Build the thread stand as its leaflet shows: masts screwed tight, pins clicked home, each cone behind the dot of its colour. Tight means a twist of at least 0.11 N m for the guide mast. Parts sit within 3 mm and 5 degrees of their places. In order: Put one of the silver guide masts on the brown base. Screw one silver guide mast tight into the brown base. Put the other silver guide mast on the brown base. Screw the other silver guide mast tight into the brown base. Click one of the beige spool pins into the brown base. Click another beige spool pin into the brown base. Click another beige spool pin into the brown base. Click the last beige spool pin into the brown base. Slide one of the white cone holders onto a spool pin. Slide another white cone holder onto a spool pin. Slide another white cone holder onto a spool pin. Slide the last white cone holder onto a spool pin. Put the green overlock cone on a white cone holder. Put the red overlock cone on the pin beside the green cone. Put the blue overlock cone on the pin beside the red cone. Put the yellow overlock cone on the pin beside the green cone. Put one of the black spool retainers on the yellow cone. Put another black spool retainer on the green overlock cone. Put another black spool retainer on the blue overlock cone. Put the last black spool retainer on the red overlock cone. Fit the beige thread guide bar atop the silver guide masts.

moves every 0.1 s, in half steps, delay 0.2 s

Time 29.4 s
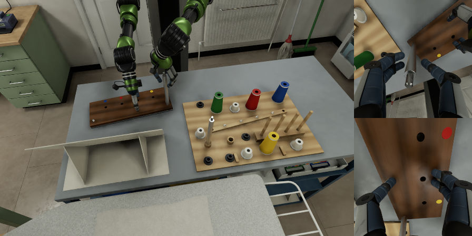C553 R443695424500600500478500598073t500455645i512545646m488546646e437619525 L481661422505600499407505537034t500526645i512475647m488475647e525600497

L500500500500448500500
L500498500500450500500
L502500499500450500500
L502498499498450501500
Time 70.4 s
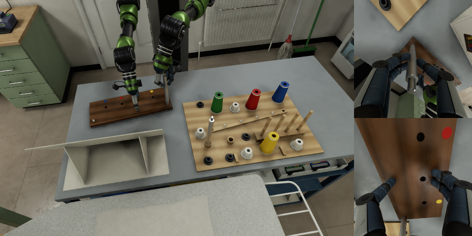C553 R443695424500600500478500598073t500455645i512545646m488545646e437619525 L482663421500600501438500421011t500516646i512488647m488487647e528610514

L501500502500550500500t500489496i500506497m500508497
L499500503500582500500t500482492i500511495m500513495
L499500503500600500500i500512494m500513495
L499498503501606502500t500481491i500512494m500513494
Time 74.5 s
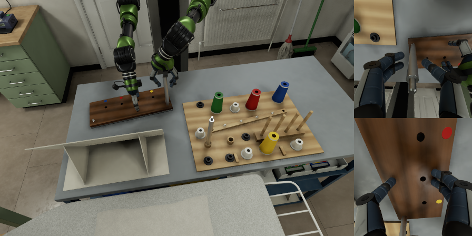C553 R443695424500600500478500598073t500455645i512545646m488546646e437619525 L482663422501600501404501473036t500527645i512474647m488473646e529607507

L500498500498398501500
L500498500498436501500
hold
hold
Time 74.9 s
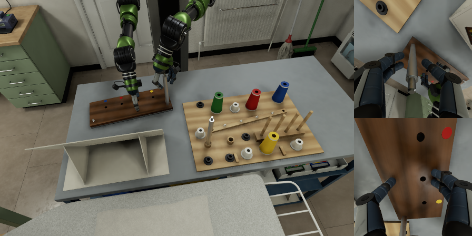C553 R443695424500600500478500598073t500455645i512545646m488545646e437619525 L482663421500600501435500424036t500527645i512474647m488473646e528610513

Lt500495500i500505500m500504500
hold
Lt500495500i500505500m500504500
Lt500495500i500505500m500504501
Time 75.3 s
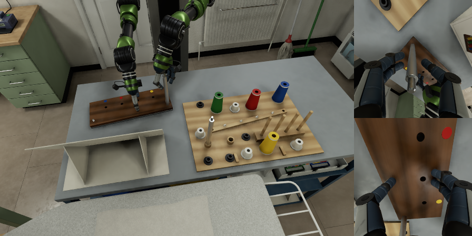C553 R443695424500600500478500598073t500455645i512545646m488545646e437619525 L482663421500600501438500421030t500524645i512477647m488476646e528610514

Lt500495500i500505500m500504501
Lt500495500i500505500m500504500
Lt500495500i500505500m500506500
Lt500495500i500505500m500506500
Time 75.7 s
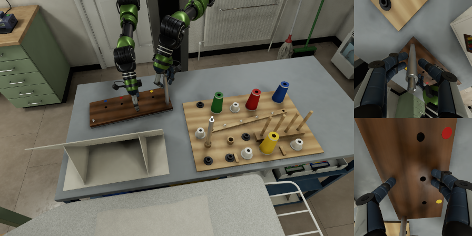C553 R443695424500600500478500598073t500455645i512545646m488545646e437619525 L482663421500600501438500421019t500518645i512482647m488480647e528610514

Lt500495500i500505500m500505500
Lt500501500i500506500m500506500
Lt500501500i500506500m500506500
Lt500498499i500501499m500501499
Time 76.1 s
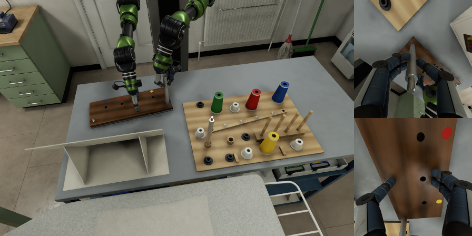C553 R443695424500600500478500598073t500455645i512545646m488545646e437619525 L482663421500600501438500422010t500516646i512489647m488488647e528610514

Lt500488496i500506497m500506497
Lt500480491i500512494m500512494
Lt500475487i500517492m500517492
Lt500477488
L502498504500518500500
L502498504500550500500
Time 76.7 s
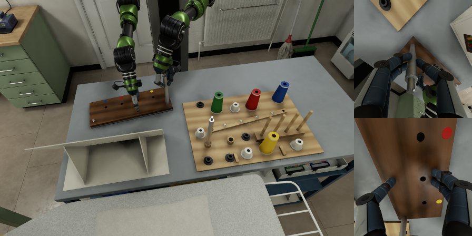C553 R443695424500600500478500598073t500455645i512545646m488546646e437619525 L482663421500600501438500422006t500512645i512490646m488488646e528610514

L501498506500580500500
L501498506500598500500
L501498506501606502500
L501498506501608502500
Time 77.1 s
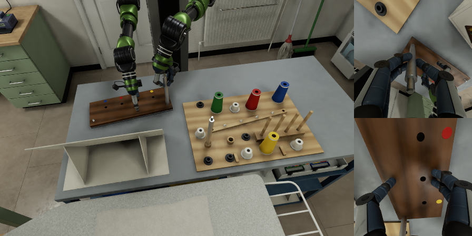C553 R443695424500600500478500598073t500455645i512545646m488546646e437619525 L482663421501600500419501442006t500513645i512490646m488488646e529609511

L501498506501608502500
L501498506501608502500
L502498505501608502500
L503498507503608501500
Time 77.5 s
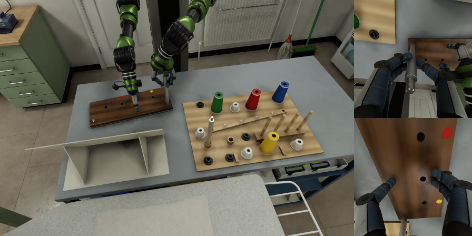C553 R443695424500600500478500598073t500455645i512545646m488546646e437619525 L481663422501600500400501499006t500512645i512490646m488488646e528604502

L503498507503608501500
L503498507503606501500
L505498506503606501500
L505498506503606501500
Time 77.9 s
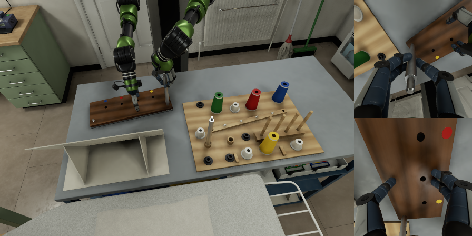C553 R443695424500600500478500598073t500455645i512545646m488546646e437619525 L481663422501600499422501562006t500512645i512490646m488488646e524596492

L505498506503588501500t500489496i500508497m500508497
L504498505502556499500t500501500i500501500m500501500
L504498505502526499500t500502500i500499500m500499500
Lt500503500i500498500m500498500
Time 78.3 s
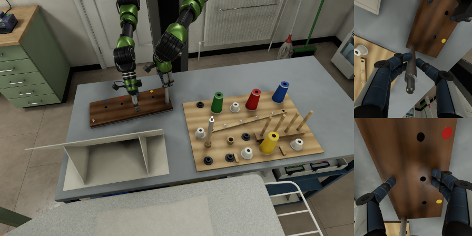C553 R443695424500600500478500598073t500455645i512545646m488546646e437619525 L481663422500600500463500593007t500513645i512490646m488488646e519588485

Lt500503500i500497500m500496500
Lt500508500i500490500m500492500
Lt500511500i500485499m500487500
Li500484499m500490500
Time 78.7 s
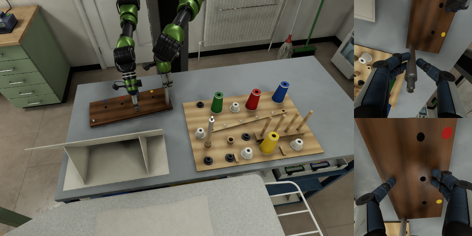C553 R443695424500600500478500598073t500455645i512545646m488546646e437619525 L482663422500600500467500594016t500518645i512485647m488484646e519587484

Li500492500m500494500
Li500499500
L500498500500478500500
L500498500500440500500
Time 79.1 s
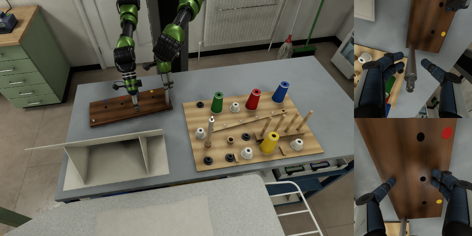C553 R443695424500600500478500598073t500455645i512545646m488546646e437619525 L482663423500600500466500594036t500526645i512472646m488474646e519587484

L500498500500406500500
L501498502500386500500
L501498502498378501500
L501500502498376501500
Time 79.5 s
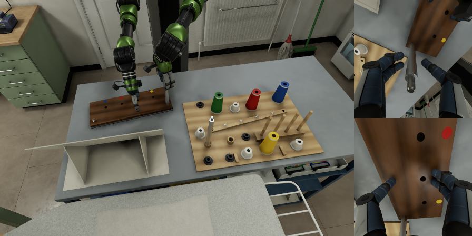C553 R443695424500600500478500598073t500455645i512545646m488546646e437619525 L482663422501600500437500577036t500527645i512473646m488474646e523594490

L498500501498376501500
L498500501501376502500
L500500500501376502500
L502500499498376501500
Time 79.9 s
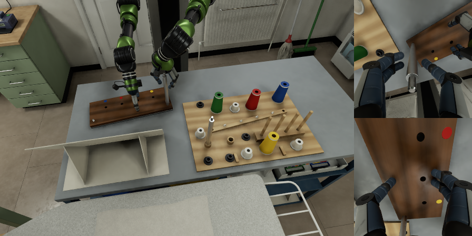C553 R443695424500600500478500598073t500455645i512545646m488546646e437619525 L482663422501600500402501518036t500527645i512473646m488474646e528604502

L502500499498378501500
L501498497497378499500
L499498498498398501500
L497498499498436501500
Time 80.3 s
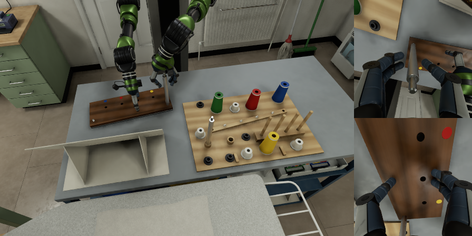C553 R443695424500600500478500598073t500455645i512545646m488545646e437619525 L482663422500600501419501442036t500527645i512473646m488474646e529609511

L498498501
hold
Lt500496500i500504500m500505500
hold
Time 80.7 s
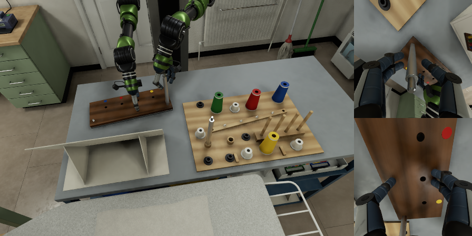C553 R443695424500600500478500598073t500455645i512545646m488545646e437619525 L482663421500600501438500422036t500527645i512473646m488474646e528610514

Li500504500
Lt500496500i500504500m500505500
Li500504500m500505500
Lt500496500i500504500
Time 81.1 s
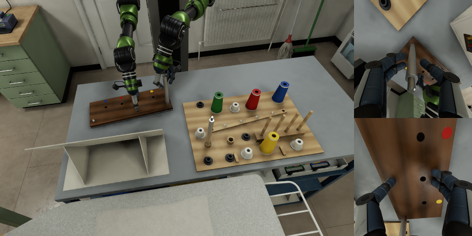C553 R443695424500600500478500598073t500455645i512545646m488545646e437619525 L482663421500600501438500422025t500521645i512479646m488480646e528610514

Lt500496500i500504500m500505500
Li500504500m500505500
Lt500496500i500504500m500505500
Lt500496500i500504500m500505500
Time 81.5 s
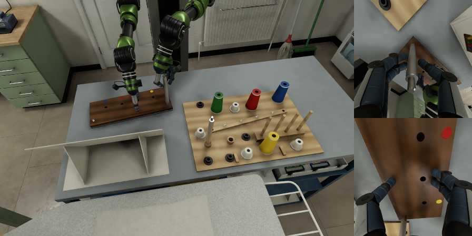C553 R443695424500600500478500598073t500455645i512545646m488545646e437619525 L482663421500600501438500422017t500518645i512483646m488485647e528610514

Li500504500m500505500
Lt500501501i500504501m500500499
L501500502500518500500i500504500m500499499
L501500502500550500500t500501500i500505500
L499500503500580500500t500495498i500503499m500504499
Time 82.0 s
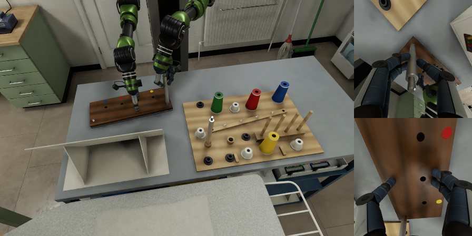C553 R443695424500600500478500598073t500455645i512545646m488545646e437619525 L482663421500600501436500423012t500516646i512487647m488487646e528610513

L499500503500598500500t500488495i500508496m500510497
L499500503500604500500
L499498503501606502500t500488495i500509496m500509497
L500498504501606502500t500486494i500510496m500510496
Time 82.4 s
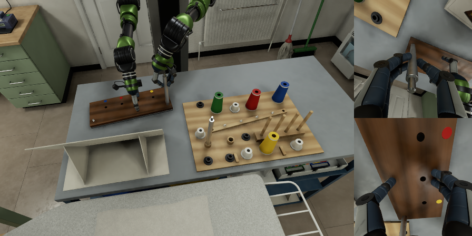C553 R443695424500600500478500598073t500455645i512545646m488546646e437619525 L482663422501600501407501462008t500514645i512490646m488489646e529608509

L500498504501606502500t500485494i500511496m500511496
L500498504501606502500
L501498506501606502500i500511495
L502498505501606502500
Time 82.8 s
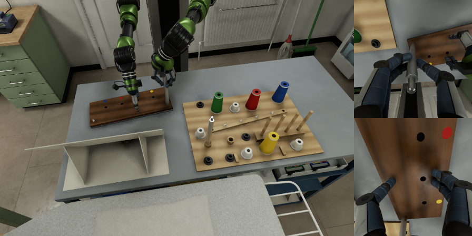C553 R443695424500600500478500598073t500455645i512545646m488546646e437619525 L481663422501600500404501529007t500513645i512490646m488489646e527602499

L502498505501606502500
L502498505501606502500t500484493i500512495m500512495
L502498505502606499500t500483492i500513494m500514494
L503496507502588499500t500482492i500514494
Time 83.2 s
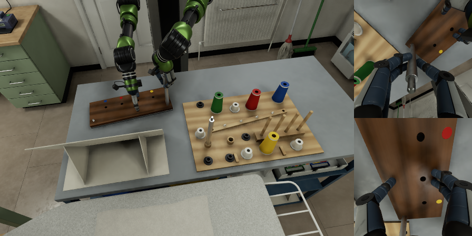C553 R443695424500600500478500598073t500455645i512545646m488546646e437619525 L481663422500600500438500579006t500513645i512490646m488489646e523594490

L502496505502554499500m500515494
Lt500481491i500515493m500516493
L504496505500506500500t500481490i500517492m500518492
hold
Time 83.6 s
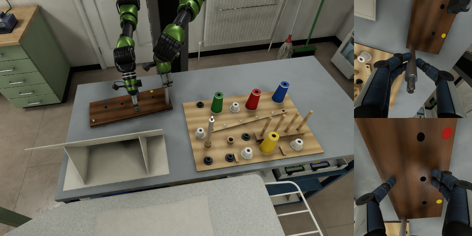C553 R443695424500600500478500598073t500455645i512545646m488546646e437619525 L481663422500600500466500594006t500512644i512490646m488489646e519587484

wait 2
Lt500485493i500513494m500514494
Lt500495498i500505498m500505498
Lt500501500i500499500m500499500
Lt500502500i500498500m500498500
L502498504t500503500i500498500m500497500
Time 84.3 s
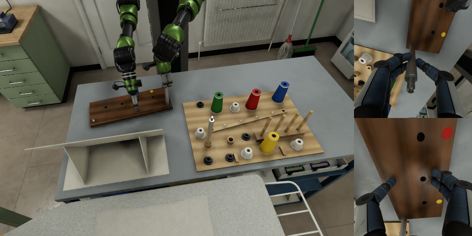C553 R443695424500600500478500598073t500455645i512545646m488546646e437619525 L482663422500600500467500594008t500513645i512488647m488488646e519587484

Lt500504500i500497500m500497500
Lt500512500i500488499m500487499
Lt500511501i500486499m500486500
Lm500490500
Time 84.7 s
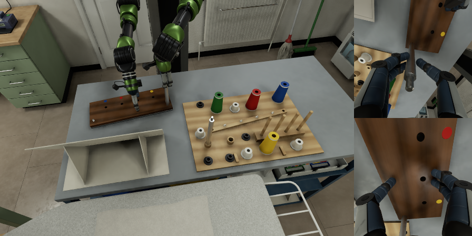C553 R443695424500600500478500598073t500455645i512545646m488546646e437619525 L482663423500600500466500594019t500519645i512482647m488482646e519587484

Li500496500m500497500
L502498499500494500500i500501500
L502500499500460500500t500501500m500501500
L499500498500422500500
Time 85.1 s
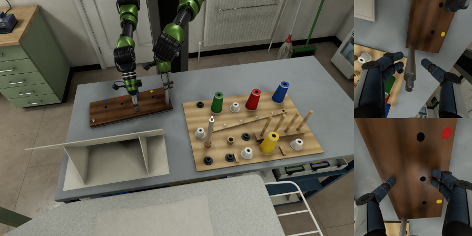C553 R443695424500600500478500598073t500455645i512545646m488546646e437619525 L482663423500600500466500594037t500526645i512472646m488473646e519587484

L500500500500392500500
L500500500500380500500
L501498502500378500500
L501500502498376501500
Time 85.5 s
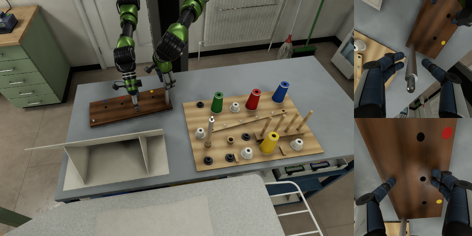C553 R443695424500600500478500598073t500455645i512545646m488546646e437619525 L482663422501600500430500572036t500527646i512474646m488474646e524595491

L500498500498376501500
L500498500498376501500
L500498500498378501500
L500500500498378501500
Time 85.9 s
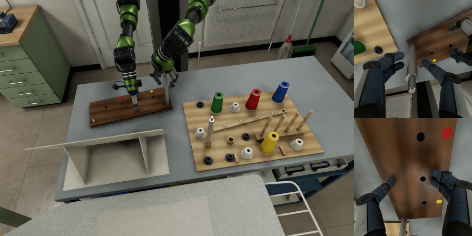C553 R443695424500600500478500598073t500455645i512545646m488546646e437619525 L482663422501600501400501509036t500527646i512474646m488474646e528605503

L500500500498378501500
L500500500498382501500
L500498500498416501500
L499498498498454501500
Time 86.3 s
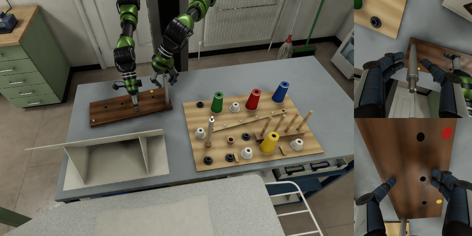C553 R443695424500600500478500598073t500455645i512545646m488545646e437619525 L482663422501600501424501435036t500527646i512474646m488474646e529609512

hold
Lt500496500i500503500m500504500
L501500502t500495500i500504500
Lt500495500m500504500
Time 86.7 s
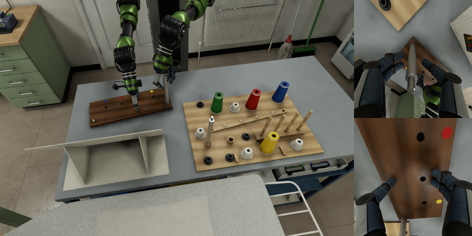C553 R443695424500600500478500598073t500455645i512545646m488545646e437619525 L482663421500600501438500421036t500527646i512474646m488474646e528610513

Lt500495500i500504500m500504500
Lt500495500i500504500m500504500
Lt500495500i500504500m500504500
Lt500495500i500504500m500504500
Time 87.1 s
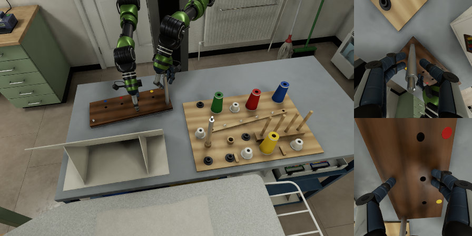C553 R443695424500600500478500598073t500455645i512545646m488545646e437619525 L482663421500600501438500421023t500520645i512479646m488480646e528610514

Lt500495500i500504500m500504500
Lt500495500i500504500m500504500
Lt500495500i500504500m500504500
Lt500500499i500504500m500504500
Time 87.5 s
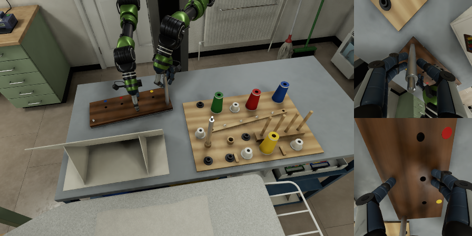C553 R443695424500600500478500598073t500455645i512545646m488545646e437619525 L482663421500600501438500421014t500515646i512484646m488484646e528610513

Lt500501499i500504500m500505500
L502500504500506500500i500504500m500499500
L502498504500534500500i500504500m500499500
L502498504500566500500i500499500m500501500
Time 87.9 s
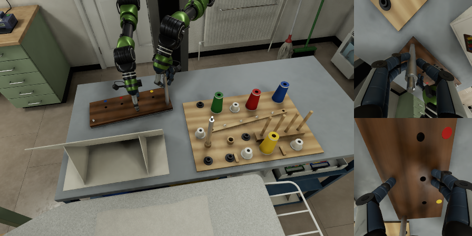C553 R443695424500600500478500598073t500455645i512545646m488545646e437619525 L482663421500600501438501422011t500516645i512488646m488487647e528610514

L499498503500592500500t500492497i500504498m500508498
L499500503501602502500t500486495i500509496m500512496
L497500503501606502500t500489496i500507498m500508497
L500498504501606502500t500488495i500508497m500508496
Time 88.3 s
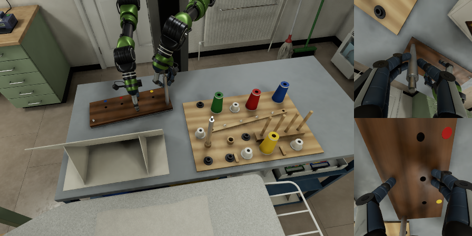C553 R443695424500600500478500598073t500455645i512545646m488546646e437619525 L482663422501600501414501449009t500515645i512489646m488489646e529608510

L500498504501606502500t500486494i500509496m500510496
L501498506501606502500t500485493i500510495m500511495
L501498506501606502500t500483492i500512495m500513495
L501498506501606502500
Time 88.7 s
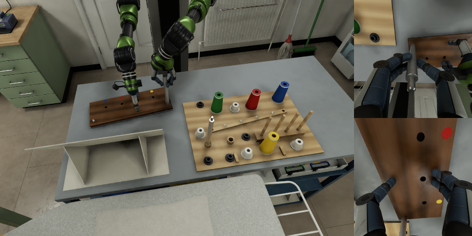C553 R443695424500600500478500598073t500455645i512545646m488546646e437619525 L482663422501600500401501514007t500514645i512490645m488489646e527603501

L502498505501606502500t500482491i500514494m500514494
L502498505500606500500t500480490i500515493m500516493
L504498505502606499500
L504496505502600499500t500485493i500512495m500512495
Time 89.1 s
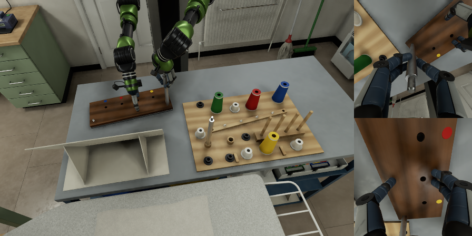C553 R443695424500600500478500598073t500455645i512545646m488546646e437619525 L482663422500600500422500563006t500513644i512490645m488490646e524595491

L504496505502572499500t500495498i500504498m500504498
Lt500501500i500499500m500499500
Lt500502500i500498500m500498500
Lt500504500i500498500m500497500
